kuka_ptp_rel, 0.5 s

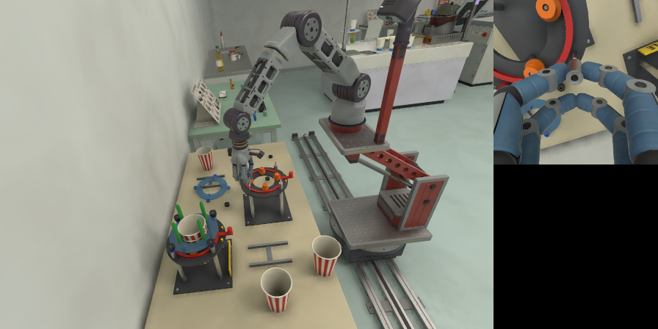R joints -31 44 91 0 44 -36, 765 315 229, 1 0 -100, 39 92 1, 9, tips 18 -13 145, 18 12 145, -18 5 143, -18 -6 143. Torso joints 501. Base. Camera 739 1102 830, 1 -83 -56, -99 6 -11

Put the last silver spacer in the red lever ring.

PTP_REL {A1 0.02, A2 1.00, A3 0.14, A4 0.00, A5 -1.13, A6 -0.02}
GRIP(0.0)
